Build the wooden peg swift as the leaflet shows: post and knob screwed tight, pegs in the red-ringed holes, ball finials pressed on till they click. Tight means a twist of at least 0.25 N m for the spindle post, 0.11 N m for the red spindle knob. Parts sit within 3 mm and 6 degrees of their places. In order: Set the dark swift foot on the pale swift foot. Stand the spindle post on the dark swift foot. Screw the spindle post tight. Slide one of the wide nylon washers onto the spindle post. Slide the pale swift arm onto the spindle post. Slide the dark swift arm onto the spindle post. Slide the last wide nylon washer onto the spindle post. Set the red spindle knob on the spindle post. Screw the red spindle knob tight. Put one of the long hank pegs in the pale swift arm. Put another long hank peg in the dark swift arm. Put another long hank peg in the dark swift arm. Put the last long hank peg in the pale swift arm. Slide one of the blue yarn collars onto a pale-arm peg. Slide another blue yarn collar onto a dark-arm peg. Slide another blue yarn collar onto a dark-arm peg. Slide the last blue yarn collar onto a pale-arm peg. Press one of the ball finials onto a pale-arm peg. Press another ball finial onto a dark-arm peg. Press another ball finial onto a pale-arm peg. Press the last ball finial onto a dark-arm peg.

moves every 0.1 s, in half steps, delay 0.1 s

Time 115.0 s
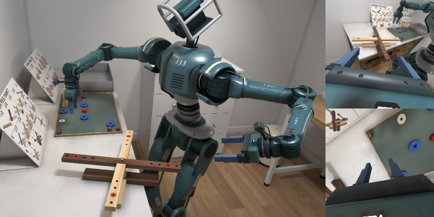C526 R402667556502600501496499600050e433604623 L563628435414536536538500592110e645592482

R429538572
R429540572500498500500
R431542573
R438540565
R457540545
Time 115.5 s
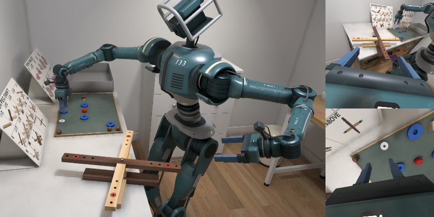C526 R381678578502600500495500600050e435607627 L563628435414536536538500592110e645592482

R475538521
R491524507502498502500
R498508500
hold
hold
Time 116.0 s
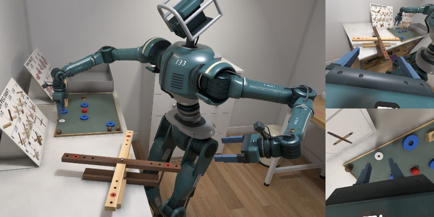C526 R378684581502600501494499600050e435609625 L563628435414536536538500592110e645592482

R500524498
R498550496500502500500
R500560496
R500556500
R500542500e498510486
